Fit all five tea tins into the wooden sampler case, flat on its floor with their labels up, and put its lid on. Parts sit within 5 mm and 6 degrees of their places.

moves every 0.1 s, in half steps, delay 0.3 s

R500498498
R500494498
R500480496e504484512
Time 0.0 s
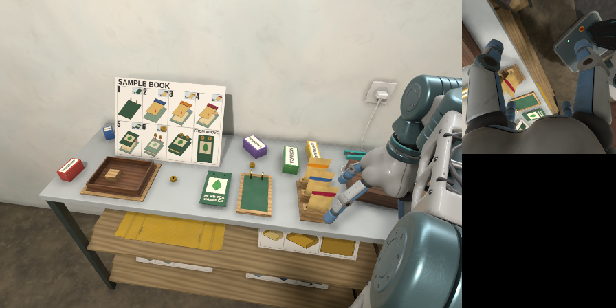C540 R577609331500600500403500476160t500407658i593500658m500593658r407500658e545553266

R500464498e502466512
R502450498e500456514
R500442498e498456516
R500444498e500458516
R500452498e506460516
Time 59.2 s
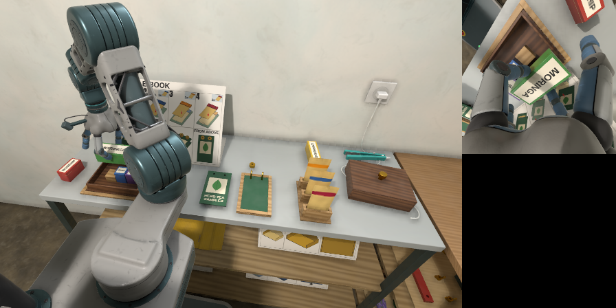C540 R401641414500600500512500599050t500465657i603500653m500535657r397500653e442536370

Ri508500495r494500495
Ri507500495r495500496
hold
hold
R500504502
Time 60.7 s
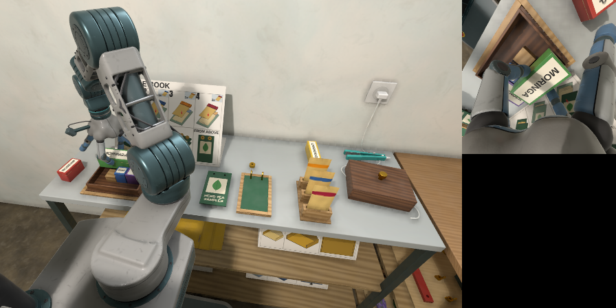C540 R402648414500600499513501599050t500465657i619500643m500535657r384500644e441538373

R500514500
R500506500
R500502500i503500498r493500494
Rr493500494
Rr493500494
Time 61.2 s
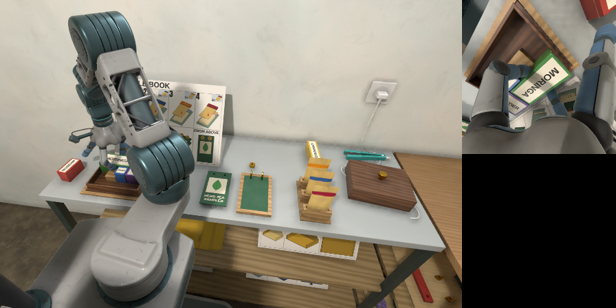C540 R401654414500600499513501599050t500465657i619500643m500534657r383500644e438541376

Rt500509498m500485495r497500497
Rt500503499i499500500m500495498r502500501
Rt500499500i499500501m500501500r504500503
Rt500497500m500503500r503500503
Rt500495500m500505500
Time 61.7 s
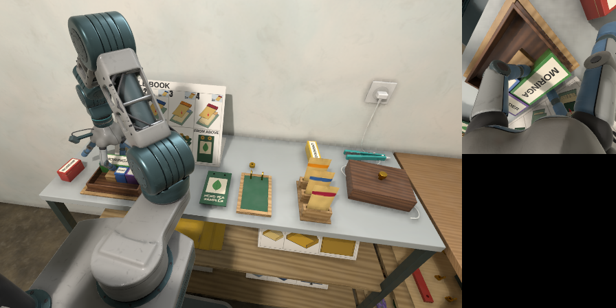C540 R401654414500600499513501599051t500465657i621500641m500535657r375500637e438541376

Rt500493500i501500499m500507500r499500500
Rt500493500i502500498r498500499
Rt500495500i503500497m500503500r498500498
R500498500t500497500
R500480500
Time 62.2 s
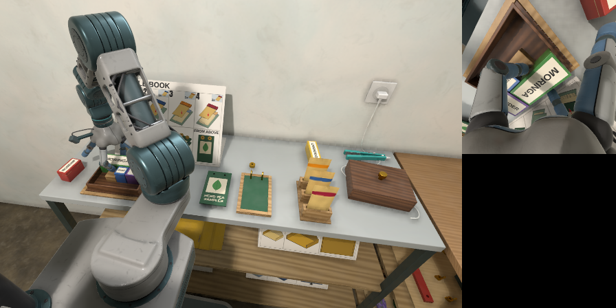C540 R401654414500600499513501599062t500459657i621500641m500540657r378500640e438541376

R500460500t500501500
R500450500t500502500
R506450498t500502500
R532442493500498498500
R564432486500498496500t500501500
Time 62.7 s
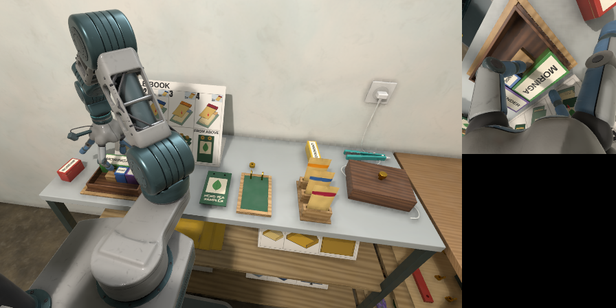C540 R401650414500600499513501599069t500454657i623500639m500543657r376500638e440539374

R593438480500498494500
R609454477498498492500
R619466475498498492500
R621470475498498492500
R623472475498498492500
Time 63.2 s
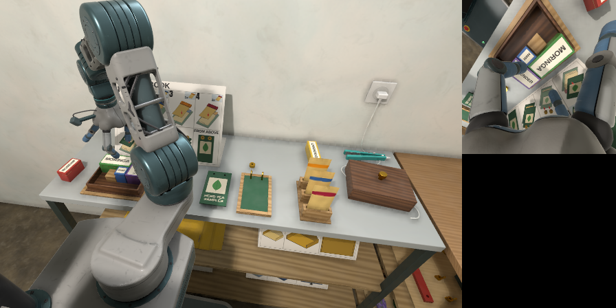C540 R414634411502600500512500599067t500457657i624500639m500543657r376500638e453533364

R623472477498498492500
R625474475498498492500
R627476473498498492500
R625476471498498492500
R621476469498498490500
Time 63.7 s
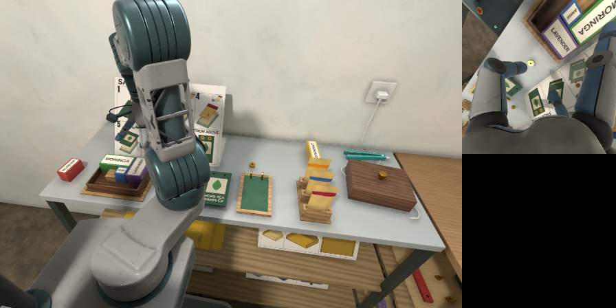C540 R446626406508600500509499600067t500457657i624500639m500543657r376500638e472530349

R619474471498500490500
R619474475498500492500
R617476479498498492500
R611478479498498492500e521498475
R595480480500498492500
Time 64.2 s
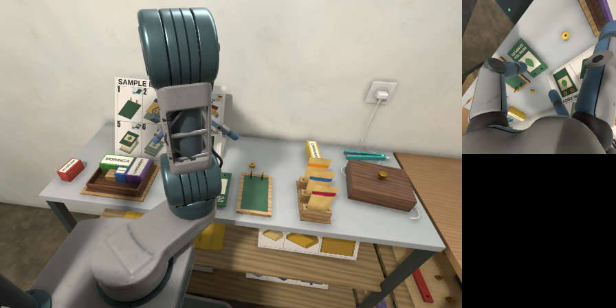C540 R479619398514599499508500600067t500457657i624500639m500543657r376500638e483530333

R578482484
R554488489500500494500
R534494493
R516498496
hold
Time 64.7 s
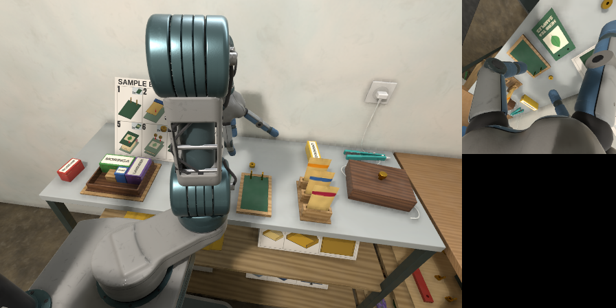C540 R506613393519598499506499600067t500457657i624500639m500543657r376500638e488530326

hold
hold
hold
B499500505
B497500514
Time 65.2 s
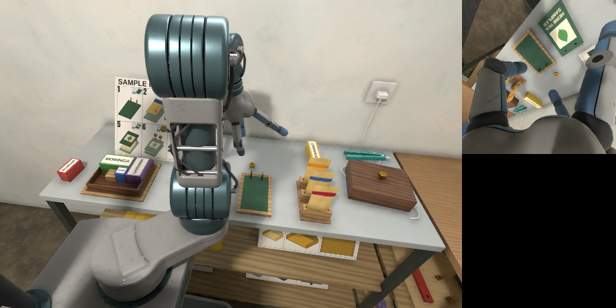C540 R510612392521598499506500600067t500457657i624500639m500543657r376500638e488530325

B494500525
B492500535
R498500500 B490500543
R498500502 B488499551
B487499558
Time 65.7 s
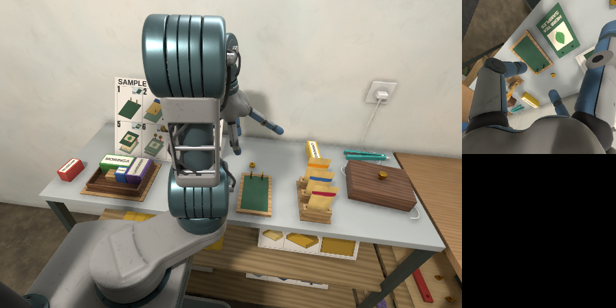C540 R506612393521598500502500600067t500457657i624500639m500543657r376500638e487530326

B486499564
B484499569
B483499573
R500500498500498500500 B482499576
R500500500 B482499578
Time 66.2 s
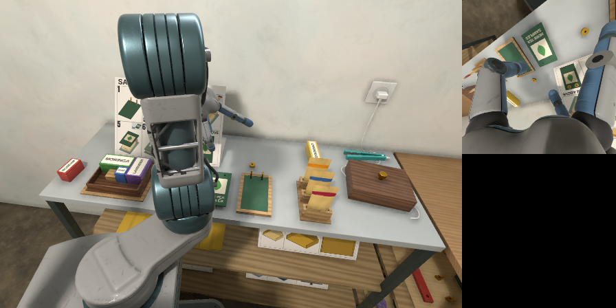C540 R484612396520598504481500598067t500457657i624500639m500543657r376500638e479530326

B482499579
R498500500 B482499578
B482499576
B483499572
B484499568
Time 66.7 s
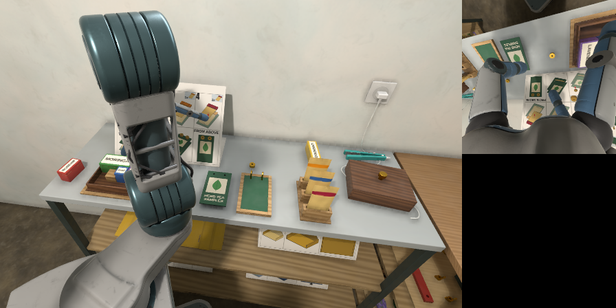C540 R453613393518598509453500588067t500457657i624500639m500543657r376500638e469530323

B486499562
B488499554
B489499546
R504502498 B491500538
B493500529
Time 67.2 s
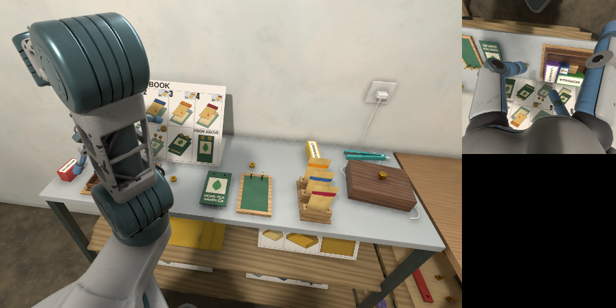C540 R426612380515598515431500572067t500457657i624500639m500543657r376500638e461530317

B496500519
R500502498 B498500509
R498502498500502500500 B496500499
R494500496 B488500488
B476500476
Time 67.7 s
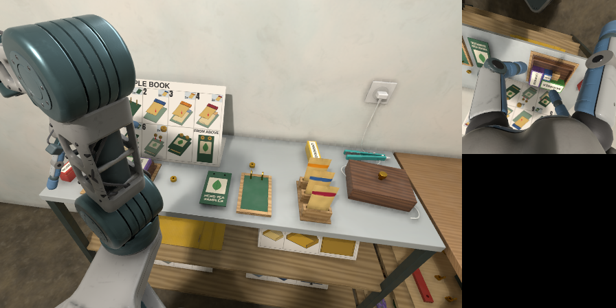C540 R415612372512598516422500562067t500457657i624500639m500543657r376500638e458530314

R504498494 B465501466
B456502457
B448502450
B442503447
R492500494 B438503444
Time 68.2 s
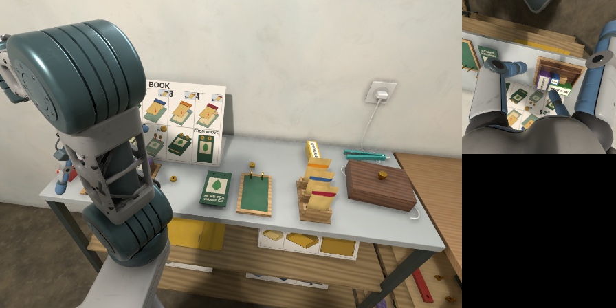C540 R427612367514598515426500567067t500457657i624500639m500543657r376500638e467530306

B437503443
R484502498 B438503443
B441504442
B446503450
B454502459
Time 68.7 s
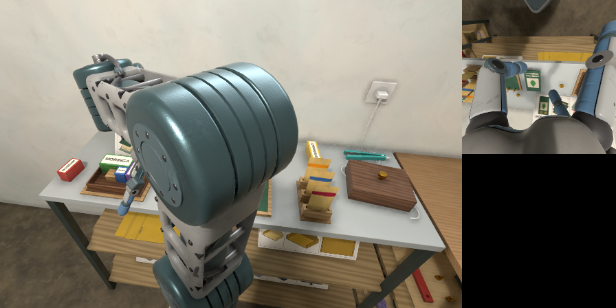C540 R472612346516598512442499581067t500457657i624500639m500543657r376500638e496530280

B464502468
R492502498 B475501478
B486501489
R496502500 B498501495
B509500493
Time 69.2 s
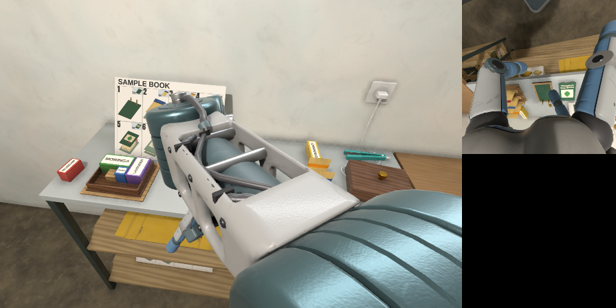C540 R504612322518598509458500591067t500457657i624500639m500543657r376500638e517530250

B520500483
B530500473
R502502500 B539499464
B548498457
B555498453
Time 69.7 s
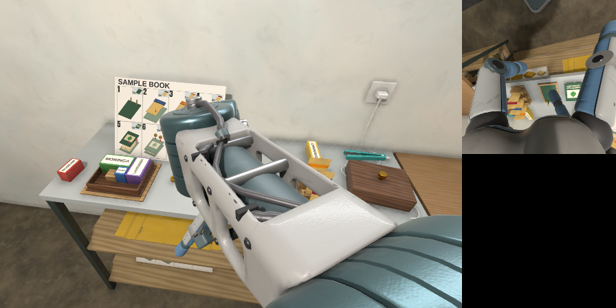C540 R508612322519598509461499592067t500457657i624500639m500543657r376500638e519530250

B559497451
B563497447
B565496447
B565496447
B563496450
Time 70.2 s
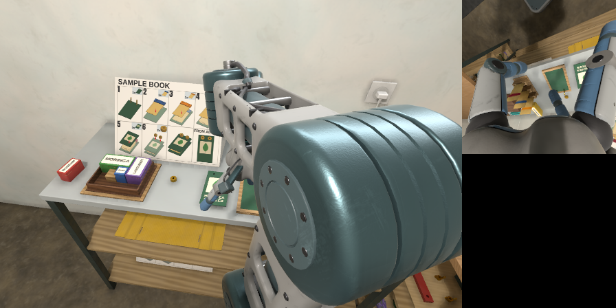C540 R520612346520598505476500597067t500457657i624500639m500543657r376500638e519530273

B560497454
B554497458
B547498463
B540498470
B531499477
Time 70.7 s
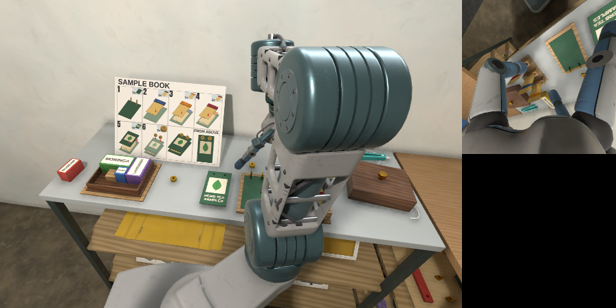C540 R541612372520598501496499600067t500457657i624500639m500543657r376500638e525530302

B520499485
R498498498 B509499494
hold
hold
hold
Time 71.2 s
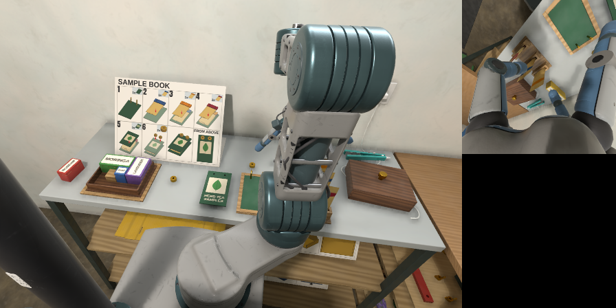C540 R554612386520598499508500600067t500457657i624500639m500543657r376500638e531530320

hold
hold
R510504512t500498500m500503500 B500500500
R521508531t500486500m500514500
R537512555t500474500m500526500
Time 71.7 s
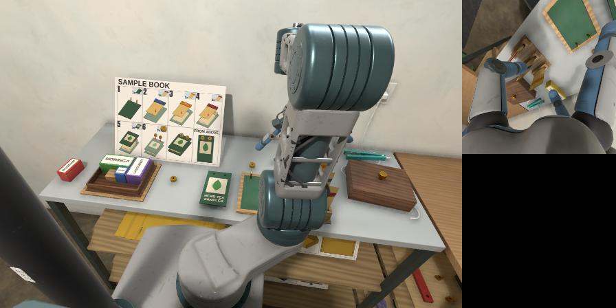C540 R554612387520598499508500600067t500457657i624500639m500543657r376500638e531530320

R550516575t500466500m500534500
R560520586m500527500
R566524590t500487499m500516499
R568524592
R566528596
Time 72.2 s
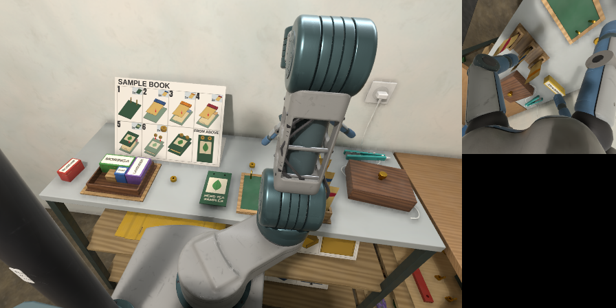C540 R561614397520598498508500600117t500431658i624500639m500567658r376500638e531530333

R560538594t500499500
R554550585
R546566573
R537576559
R523576539502498498500
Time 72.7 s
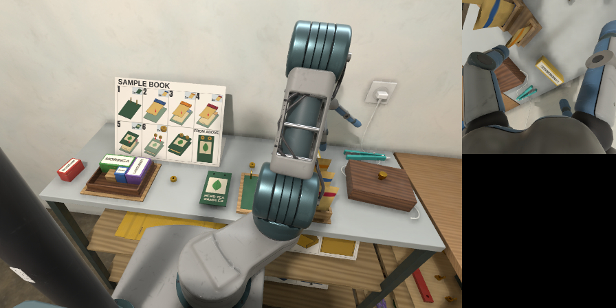C540 R578622422520598498508501600145t500418657i624500639m500582657r376500638e538539361

R511568522
R504550510
R502532502
R500514500
hold
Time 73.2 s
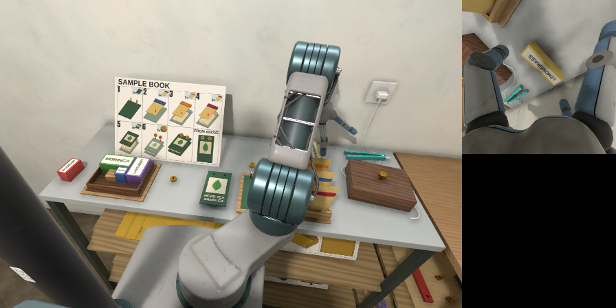C540 R586641436520598498507501600146t500417657i624500639m500582657r376500638e544552377

hold
hold
R500514500
R500528500
R500540500
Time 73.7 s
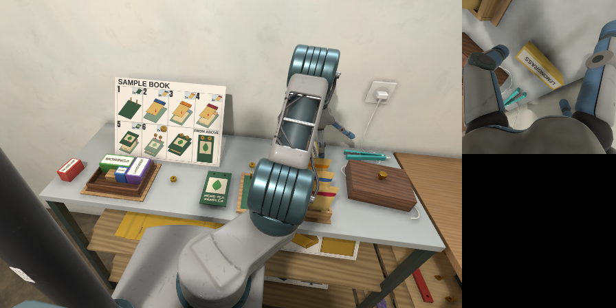C540 R586645436520598499507500600146t500417657i624500639m500582657r376500638e544553378

R500542500e510520506
R500534500
R500522500
R498512500
hold
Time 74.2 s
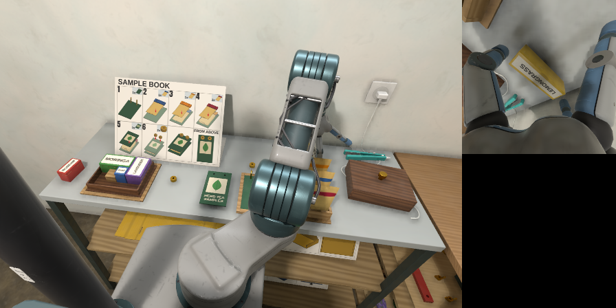C540 R586654436520598498507500600146t500417657i624500639m500582657r376500638e546556380

R500500500
hold
Rt500506500m500495500
hold
Rt500505500m500495500
Rt500505500m500495500
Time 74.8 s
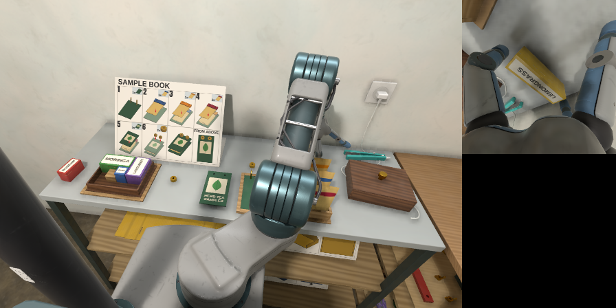C540 R586656436520598499507500600145t500418657i624500639m500582657r376500638e546557380

Rt500506500m500495500
Rt500506500m500495500
Rt500501500m500498500
Rt500506501i499500501m500489501r501500501
Rt500512501i496500504m500480501r504500504
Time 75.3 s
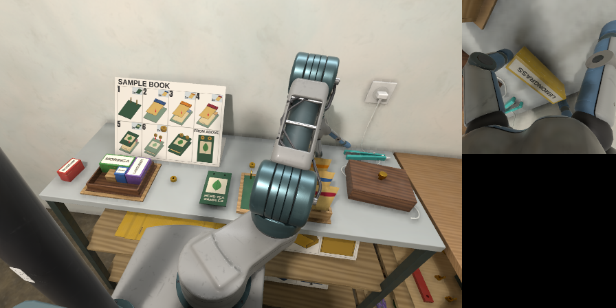C540 R586656436520598499507500600129t500427657i624500639m500575657r376500638e546557380

Rt500516501i493500506m500475501r507500506
Ri493500506r507500506
R500498500t500516500i493500506m500475500r507500505
R500492500i493500505r507500505
R500474500i494500504r507500505
R496454500i495500503r507500505
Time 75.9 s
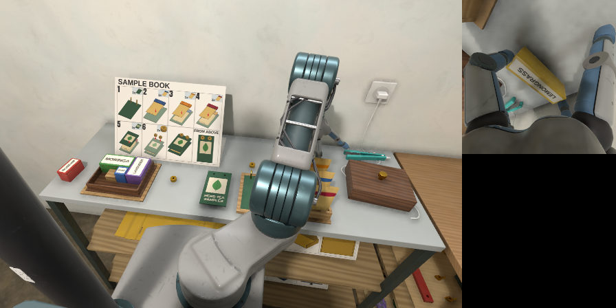C540 R586656436520598499507500600126t500428657i617500644m500574657r383500644e546557380

R478426493500496500500i494500504r507500505
R454410483500490500500i493500504
R423422472498480502500i494500504r501500501
R397448463496474504500r497500498
R383476457496470504500
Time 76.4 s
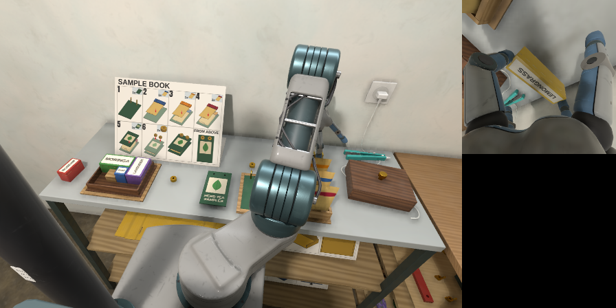C540 R583644435520598500505499600126t500429657i607500651m500574657r393500652e544552377

R379494453498470504500
R375502453498468504500i501500499
R371504455498468504500
R371502455498468504500e467480451
R371500455498468504500i498500501e473486455
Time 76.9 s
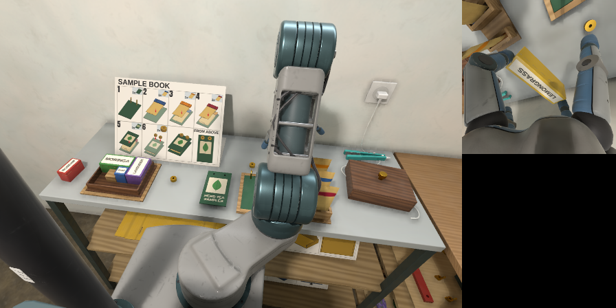C540 R555635424518598503480500598126t500429657i603500654m500574657r392500651e532538362

R373500457498468504500
R373502461498468504500
R373504465498468504500
R375504469498468502500
R375502469498468502500
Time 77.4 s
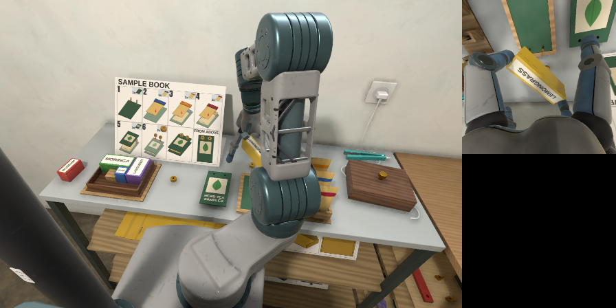C540 R521635412515599508452500588126t500429657i602500654m500574657r391500651e523532349

R375502467500468502500
R377500467500468502500
R375498471500468502500
R371500477500470500500
R368502479500470500500
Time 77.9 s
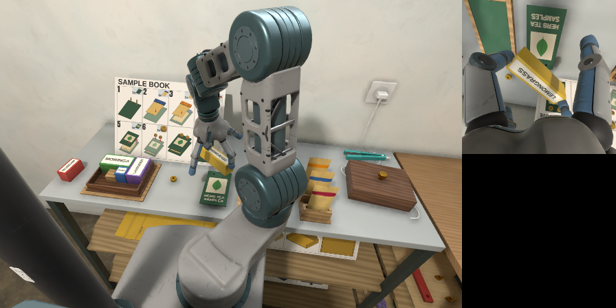C540 R488636403511599512429500570126t500429657i602500654m500574657r391500651e515531346

R368502481502468500500
R372500483502468500500
R372498485502468500500
R372500485502468500500
R374502483504470500500
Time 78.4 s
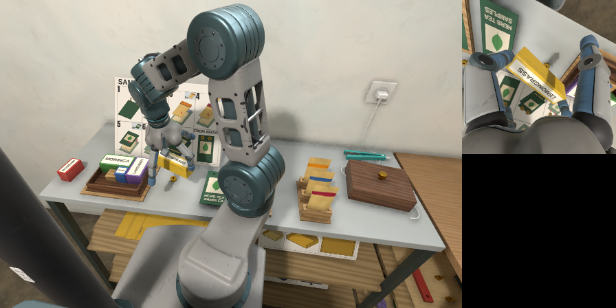C540 R453636397508599515412500547126t500429657i602500654m500574657r391500651e499532351

R380506481504472500500
R396516483504474500500
R418524488502480500500
R450526495502488500500e462526503
R478524497e482518502
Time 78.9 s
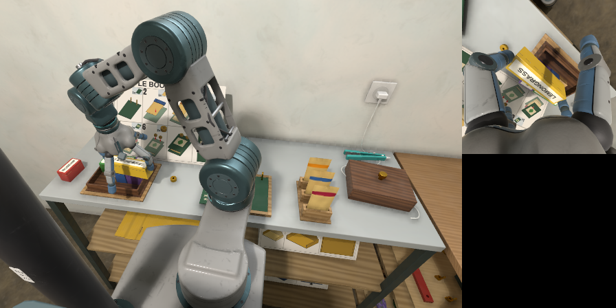C540 R420637392504598519402500520126t500429657i602500654m500574657r391500651e476536355

R496514500502498502500
hold
hold
hold
hold
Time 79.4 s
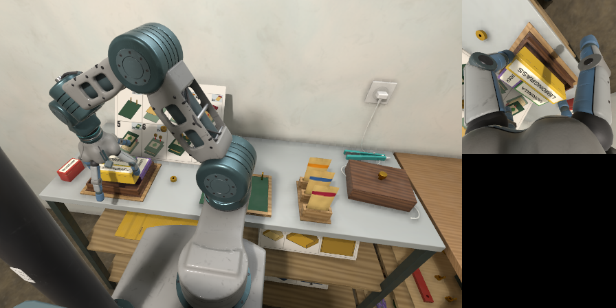C540 R410642390503598521401501512126t500429657i602500654m500574657r391500651e465541355

hold
R500500498
R500506498
R500512500
R500518502
R500520502
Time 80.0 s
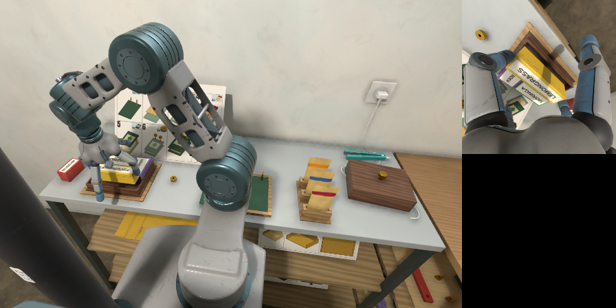C540 R410643390503598521401500512126t500429657i602500654m500574657r391500651e465541355

R500524500
R500526500
R502528498
R504528498
R504522498
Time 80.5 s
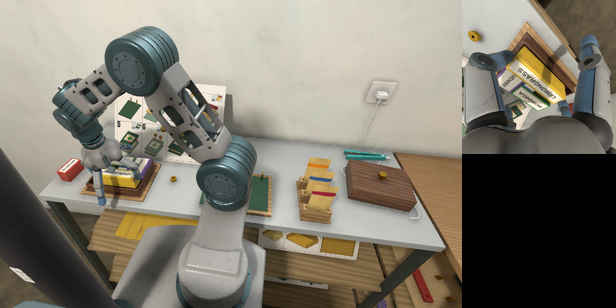C540 R410648390503598521401500512126t500429657i602500654m500574657r391500651e463542356

R502514500
hold
hold
hold
Rt500512501i499500500m500481501
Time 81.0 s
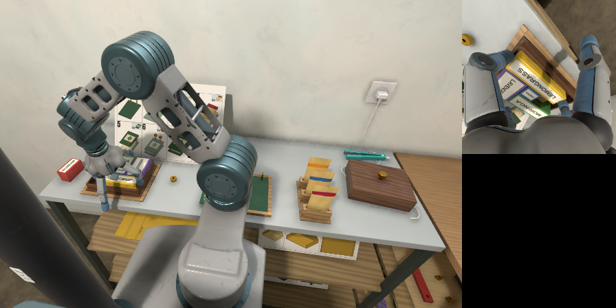C540 R411654390503598521401500512126t500429657i602500654m500574657r391500651e460545357

R500500500t500504501m500494501
Rt500499500i501500500m500501500
Rt500497500i501500500m500503500
Rt500495500m500505500
Rt500491500i511500493m500508500r493500495
Rt500494500i516500489m500504500r489500492
Ri515500489
R500496500i511500491r491500492
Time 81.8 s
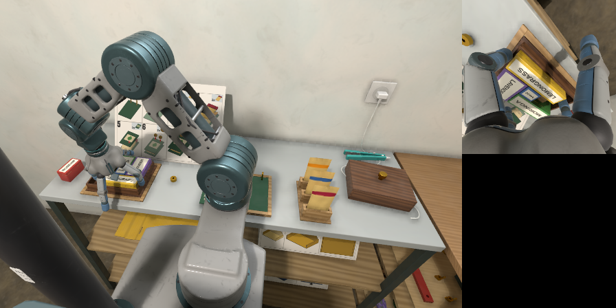C540 R411654390503598521401500512136t500424657i602500654m500578657r391500650e461545357

R500480500i508500493
R498462500
R492458504498500500500i503500497r498500498
R478464511496502500500
R443476527492504502500i501500499r499500499
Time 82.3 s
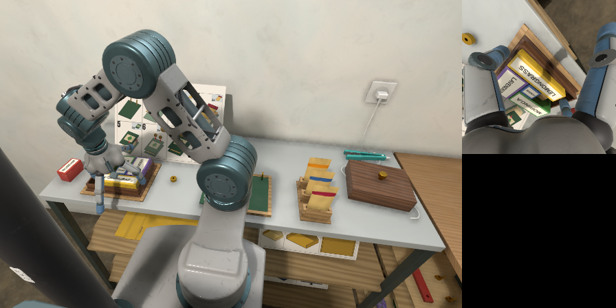C540 R411651390503598521401500512143t500419657i621500640m500581657r378500640e461544357

R411486542490506504500
R391496551488508502500
R383500555486510504500
R383502553486510504500
R389502549488508504500
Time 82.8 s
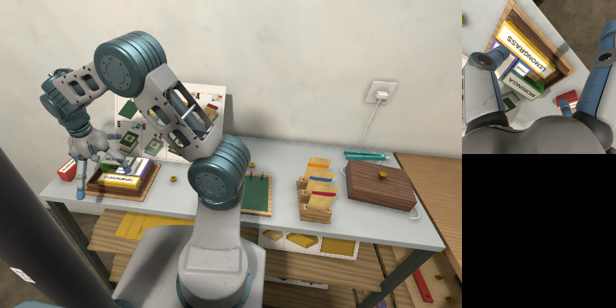C540 R396644397502599514401500516143t500419657i624500638m500581657r377500639e456545360

R403504542490506504500
R423506534492506504500
R447506525496504504500
R468506515498502504500
R486504508
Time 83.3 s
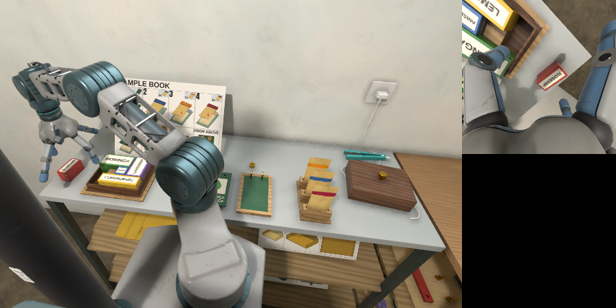C540 R367645408502600501403501523143t500419657i624500638m500581657r376500639e430564371

hold
hold
R500498500
R500500500t500506500m500494500
R500512500t500512500m500488500
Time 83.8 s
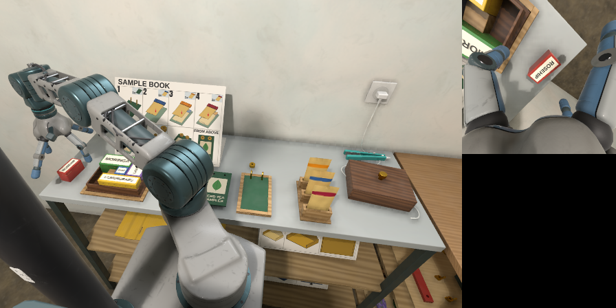C540 R361646411500600499403500525143t500419657i624500638m500581657r376500639e422572374

R502526502t500512500m500488500
R502536500t500512500m500488500
R502540500t500512500m500488500
R500534498t500512500m500488500
R500524500t500512500m500488500
R500512500t500512500m500488500
